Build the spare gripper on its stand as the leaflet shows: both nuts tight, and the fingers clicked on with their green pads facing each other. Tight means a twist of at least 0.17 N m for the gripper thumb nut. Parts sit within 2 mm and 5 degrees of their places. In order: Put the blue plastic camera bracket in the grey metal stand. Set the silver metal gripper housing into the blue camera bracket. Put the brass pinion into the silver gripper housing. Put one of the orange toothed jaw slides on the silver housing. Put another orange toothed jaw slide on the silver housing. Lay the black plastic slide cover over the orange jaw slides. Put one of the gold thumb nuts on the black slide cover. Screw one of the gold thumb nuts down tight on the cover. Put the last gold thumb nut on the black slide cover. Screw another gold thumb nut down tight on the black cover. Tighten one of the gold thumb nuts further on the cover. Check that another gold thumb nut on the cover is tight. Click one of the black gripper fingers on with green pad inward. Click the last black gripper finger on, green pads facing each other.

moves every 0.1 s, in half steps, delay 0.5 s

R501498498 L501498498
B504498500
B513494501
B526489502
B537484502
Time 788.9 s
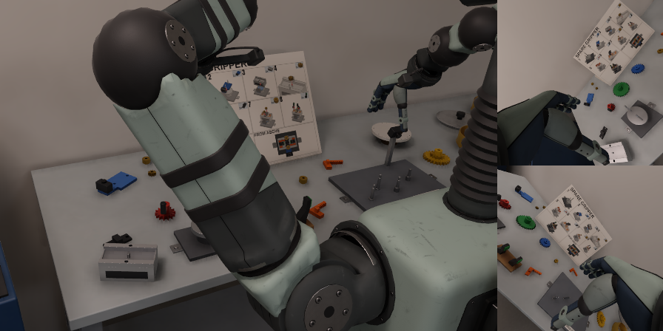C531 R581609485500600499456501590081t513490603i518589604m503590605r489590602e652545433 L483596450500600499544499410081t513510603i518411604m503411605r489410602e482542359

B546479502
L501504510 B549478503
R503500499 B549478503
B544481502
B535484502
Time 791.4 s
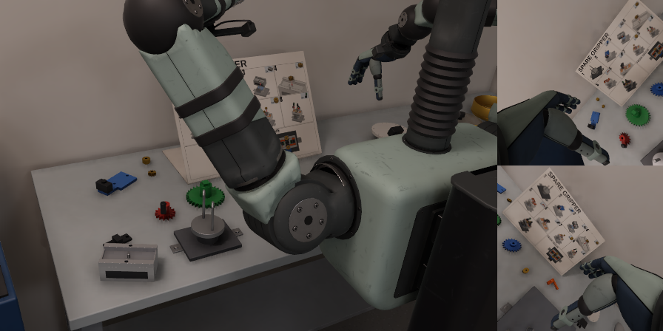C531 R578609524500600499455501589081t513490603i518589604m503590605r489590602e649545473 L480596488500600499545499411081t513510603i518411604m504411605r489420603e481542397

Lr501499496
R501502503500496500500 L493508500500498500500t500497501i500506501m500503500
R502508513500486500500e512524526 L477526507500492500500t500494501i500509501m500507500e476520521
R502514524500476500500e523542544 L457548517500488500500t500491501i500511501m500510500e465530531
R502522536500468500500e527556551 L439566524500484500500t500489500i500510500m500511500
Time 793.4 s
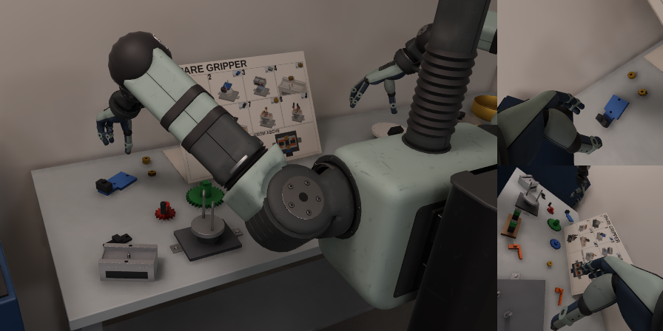C531 R588624530499600500402500521081t513490603i518589604m503590605r489590602e667572485 L433648506500600499580499440054t513494605i520428605m505427605r492466556e468570429

R500506496 L500518496
R500502496500498500500
hold
R501498498
L501498498
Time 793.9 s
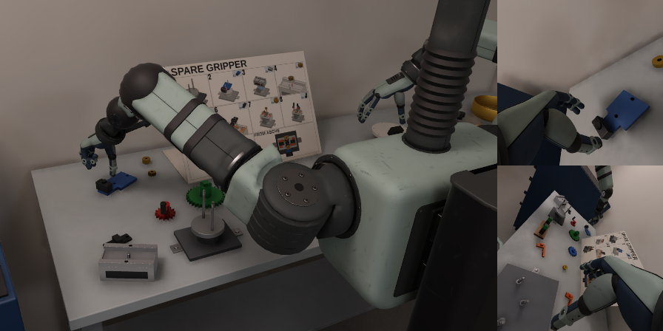C531 R592630527500600500400500498081t513490603i518589604m503590605r489590602e669577486 L425665509500600500587499450054t513494605i520427605m505427605r492466556e468583438

hold
R499496497 L502498497
hold
hold
L499498497
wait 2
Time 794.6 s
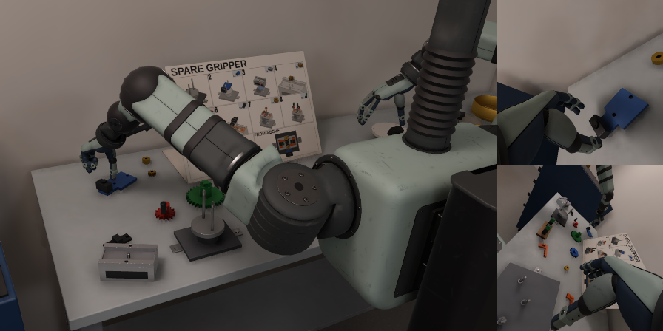C531 R592630527500600500400500497081t513490603i518589604m503590605r489590602e668577486 L426665509500600500587500450054t513494605i520427605m505427605r492466556e468583438

L501510498
L501522498
L501530498
L501532498
L501530498
L499522497501500503500
L499512497
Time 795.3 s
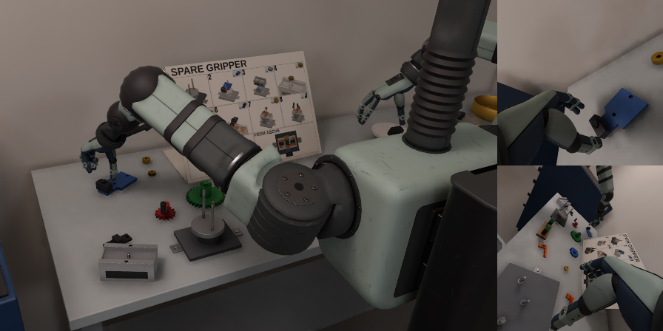C531 R592630527500600500400500497081t513490603i518589604m503590605r489590602e668577486 L426667509500600500587500450054t513494605i520427605m505427605r492466556e468585439

hold
L502500497
hold
hold
Lt500499500i500502500m500501500
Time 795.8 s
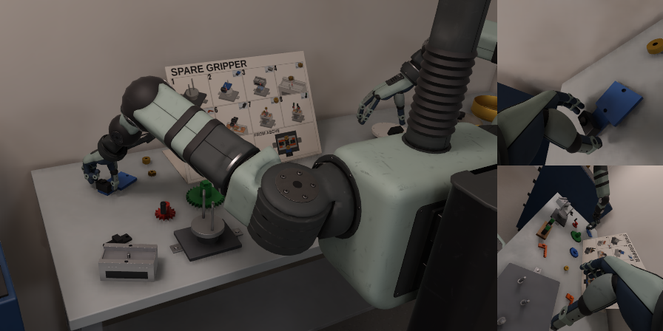C531 R592630527500600500400500497081t513490603i518589604m503590605r489590602e668577486 L426674509500600500587500450054t513494605i520427605m505427605r492466556e468588440

Lt500495500i500506500m500505500
hold
Lt500495500i500505500m500505500
Lt500496500i500505500m500505500
Lt500496500i500505500m500505500
Lt500496500i500505500m500505500
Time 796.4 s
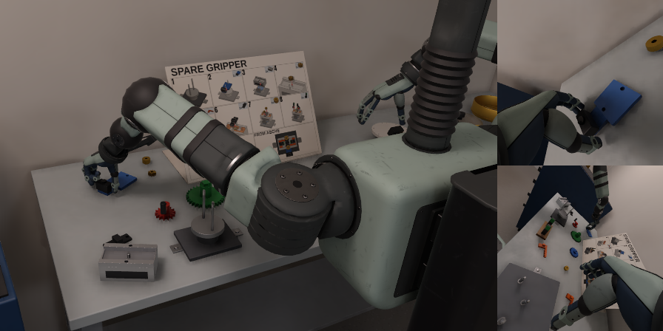C531 R592630527500600500400500497081t513490603i518589604m503590605r489590602e668577486 L426675509499600500586501450053t513493605i520428605m505428605r492466556e468589440

Lt500496500i500505500m500505500
Lt500501500i500499500m500505500
Lt500497500i500501500m500501500
Lt500489498i499504499m500503498r500500498
Lt501481496i499508498m500506497
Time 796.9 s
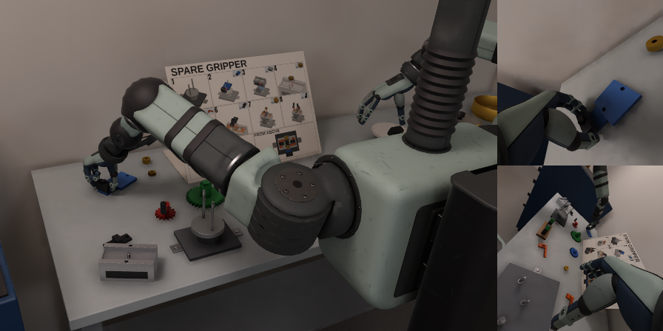C531 R592630527500600500400500497081t513490603i518589604m503590605r489590602e668577486 L426674509499600500587501450037t513486605i520437605m505437605r492466556e468589440

Lt501481496i499509498m500508497r500500497
Lt501481496i499510498m500510497
Lr500500498
Lr500500498
Lr500500498
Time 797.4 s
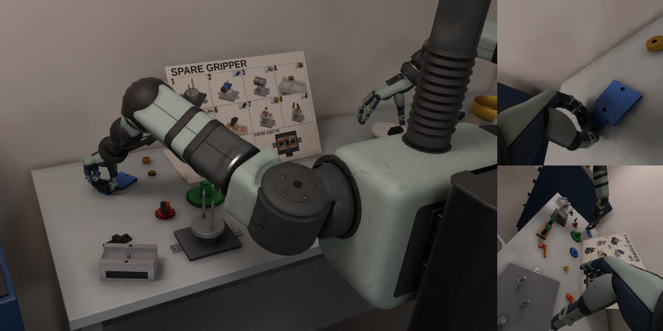C531 R592630527500600500400500497081t513490603i518589604m503590605r489590602e668577486 L426675509499600500586501450033t513484604i520439605m505438605r492466554e468589440

L499496497
L499474497500498500500m499509498r500500498
L502448497500494500500
L527432486501486498500
L554430472501476498500r500499498
L574434463500472500500
L583442459500470500500e519454492
L586448454498470499500
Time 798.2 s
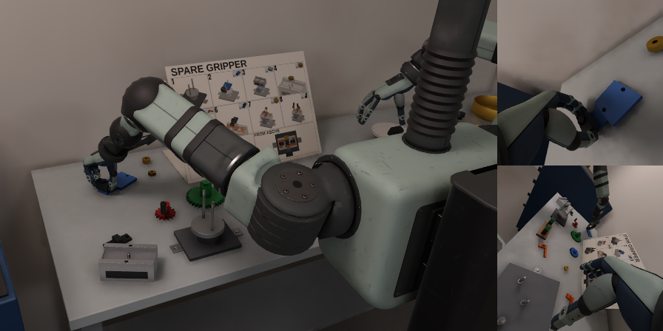C531 R592630527500600500400500497081t513490603i518589604m503590605r489590602e668577486 L426673509499600500587500450033t513484604i520439605m506439605r492466550e468588440

L587452452498472499500r500499499
L587454447500472500500e546440502
L585458439500472500500e562430502
L583462431498470499500e571426498
L581466427498470499500e574432493
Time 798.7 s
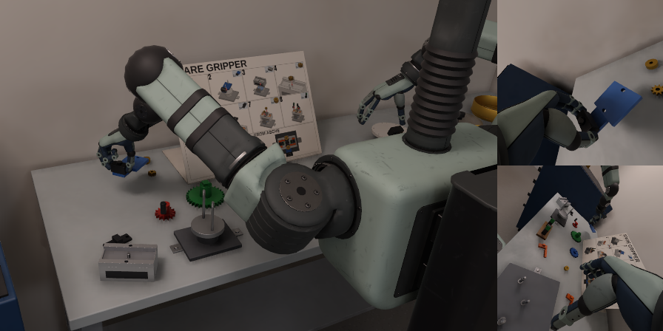C531 R592630527500600500400500497081t513490603i518589604m503590605r489590602e668577486 L442655501500600501596500471033t513484604i519439605m505439605r492465548e472571436

L577468425498470499500e578434486
L576470424498470499500e572444480
L577470422498470499500e554456476
L578472423499472497500e549462473
L576472424499472497500e553462469
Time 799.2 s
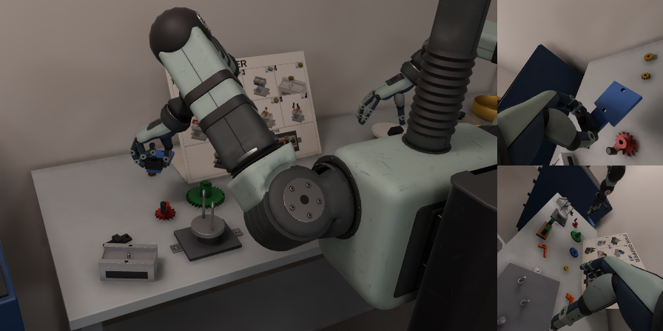C531 R592630527500600500400500497081t513490603i518589604m503590605r489590602e668576486 L464644486499600500600501497033t513484604i519439605m505439605r492464547e487553434

L576474424498470499500
L569484432498470499500
L558498442500472500500
L533520464499480497500
L514534485499488497500
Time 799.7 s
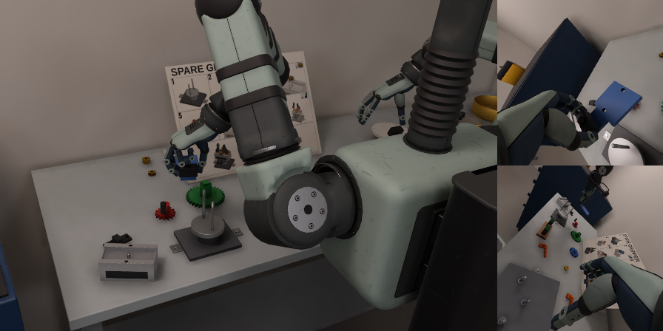C531 R592630527500600500400500497081t513490603i518589604m503590605r489590602e668576486 L484636467500600501597500523033t513484604i519439605m505439605r492464547e503541426

L502528497
hold
hold
hold
R500498496 L500498496500498500500
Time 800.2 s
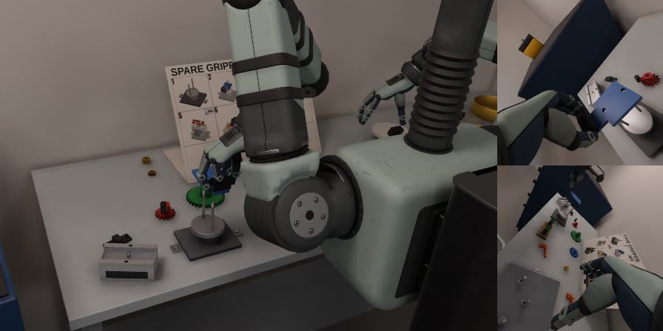C531 R592630527499600500400499497081t513490603i518589604m503590605r489590602e668576487 L498634454499600501590500543033t513484604i519439605m505439605r492464547e507538424

L498500496
L497512498503500502500
L495522497507502504500
L496524495504502505500
L498518496
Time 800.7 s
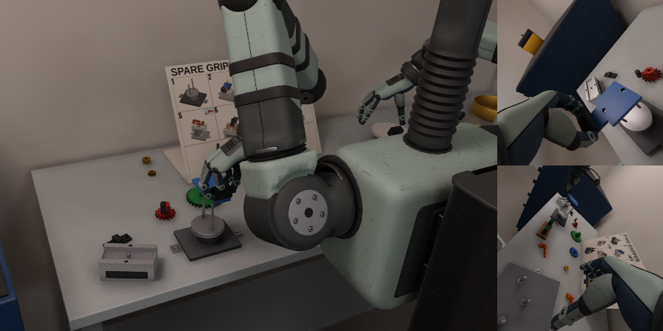C531 R592630527499600500400499497081t513490603i518589604m503590605r489590602e668576486 L498638454500600500589500545033t513484604i519439605m505439605r492464547e506540427

L499510497
L499506497
hold
L500502496
hold
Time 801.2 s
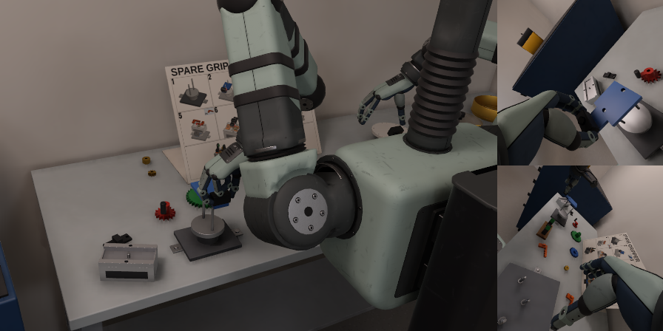C531 R592630527500600500400500497081t513490603i518589604m503590605r489590602e668576486 L497642454497600503589501545033t513484604i519439605m505439605r492464547e506542430

L499502497
hold
L499502497
L499504497
L499506497
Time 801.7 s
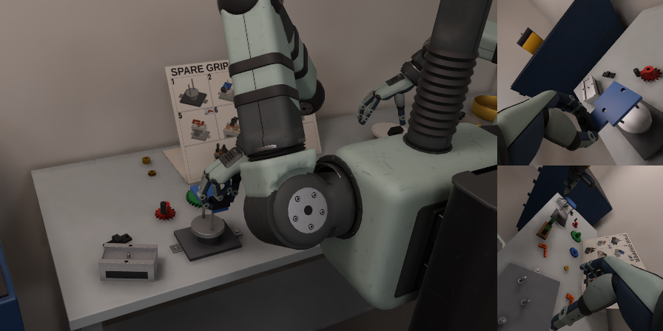C531 R592630527500600500400500497081t513490603i518589604m503590605r489590602e668576486 L497644454497600503589501545033t513484604i519439605m505439605r492464547e506543431

L499504497
hold
hold
hold
hold
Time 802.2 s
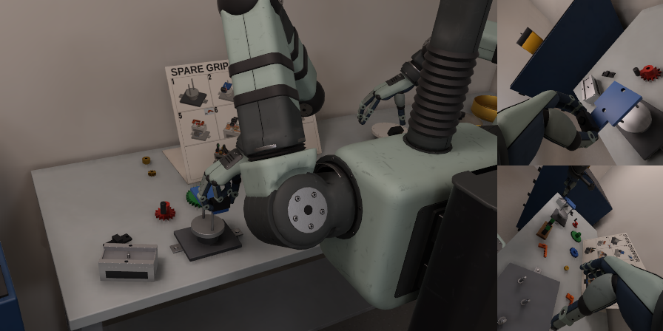C531 R592630527499600500400499497081t513490603i518589604m503590605r489590602e668576486 L497645454497600503589501545033t513484604i519439605m505439605r492464547e506543432

hold
L498500496
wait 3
L499506497500498500500
L499516497498498499500
L498526499498498499500
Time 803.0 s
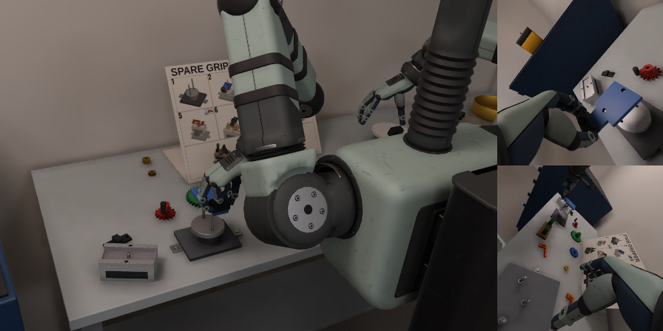C531 R592630527499600500400499497081t513490603i518589604m503590605r489590602e668576486 L497645454497600503589501545033t512485604i519439605m505439605r492464547e506543432

L498534499
L499542497t503481496
L499548497
L499544497
L499538497
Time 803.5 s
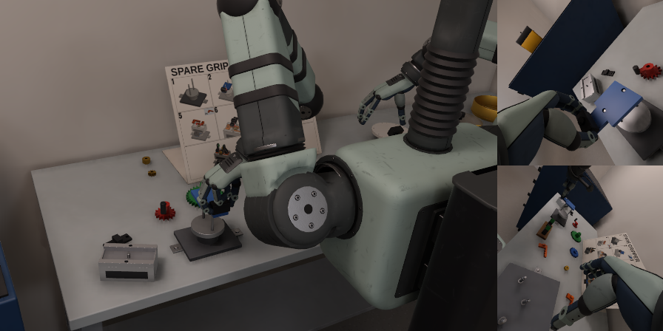C531 R592630527499600500400499497081t513490603i518589604m503590605r489590602e668576486 L497648454498600502589501545033t512484604i519439605m505439605r492464547e505545435

L499528497
L498520496
L498510496
hold
hold
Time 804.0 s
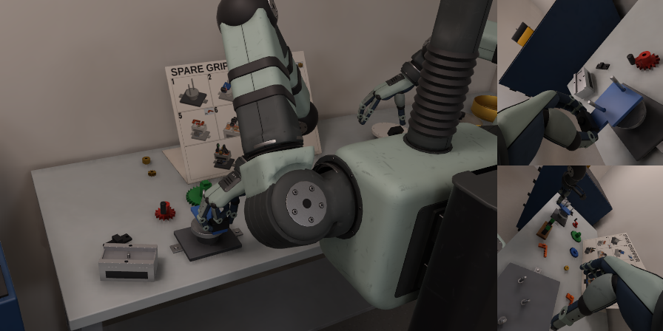C531 R592630527500600500400500497081t513490603i518589604m503590605r489590602e668576486 L497658454498600502589501546033t512485604i519439605m505439605r492464547e505552442

hold
Lt501490499i500504500m500505499
Lt500499500i500500501m500501500
Lt500501500i500499500m500499500
hold
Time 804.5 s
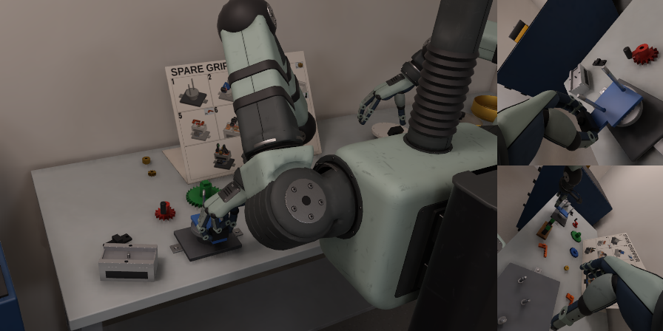C531 R592630527499600500400499497081t513490603i518589604m503590605r489590602e668576486 L497663454498600502589501546034t512486605i520439606m505439606r492464547e505555446

Lt501500500i500499500m500499500
L501500498t500501500i500498500m500499500
Lt500504500i500495500m500495500
Lt500507500i500493500m500492500r500501504
Lt501505500i500494500
Lt501502500i500496500r500501504
Lr500501505
hold
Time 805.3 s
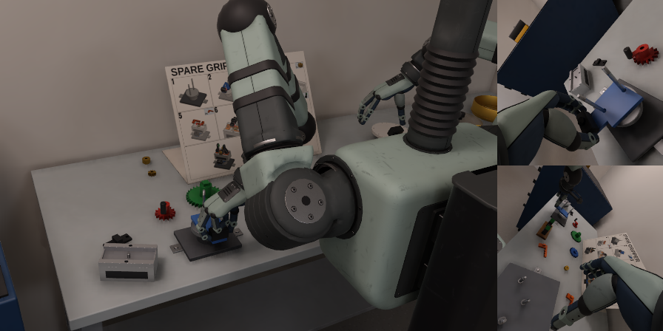C531 R592630527500600500400500497081t513490603i518589604m503590605r489590602e668576486 L497663454498600502589501546040t512488605i520436605m505436606r492464547e505555446

Lr500501503
hold
Lr500500501
hold
hold
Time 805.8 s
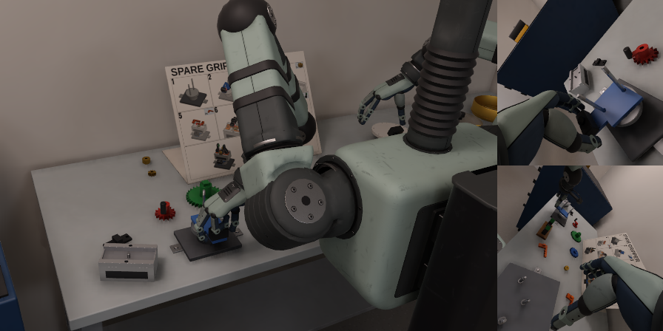C531 R592630527500600500400500497081t513490603i518589604m503590605r489590602e668576486 L497663454498600502589501546050t513492605i520430605m505429606r492466554e505556446

L499472497t500503500i500496500m500496500
L496444500500504500500t500507500i500492500m500493500e495462462
L490430505500518500500t500510500i500490500m500490500e497452447
L481428512500530500500t500510500i500491500m500490500e501450440
L475436515499536502500e499458443
L470448515499538502500
L467468513499538502500i500499500
L463482511500540500500
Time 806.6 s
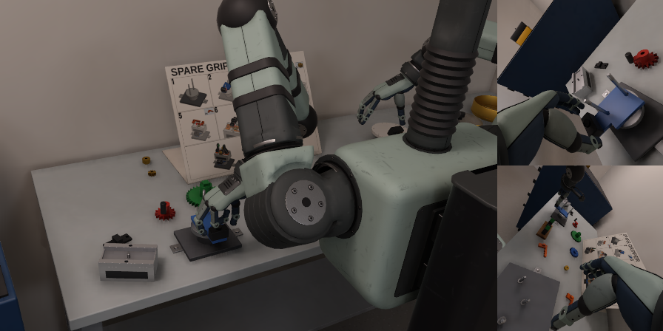C531 R592630527499600500400499497081t513490603i518589604m503590605r489590602e668577486 L497655454498600502590501543060t513497605i520424606m505424606r492466555e505549438

L463496508500540500500
L461508507499538502500
L458520508499538502500
L458528508500538500500
L458536508500538500500
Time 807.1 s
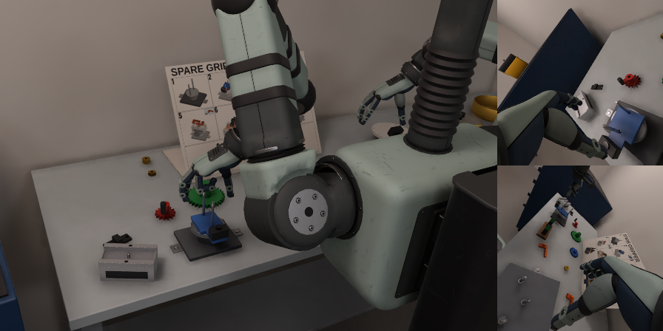C531 R592630527499600500400499497081t513490603i518589604m503590605r489590602e668577486 L490642459498600502599502511076t513505605i520416606m505416606r492466555e502541425

L461538507500538500500
L466536510500540500500
L471530513500540500500
L477522514500538500500e435536464
L482514510500538500500
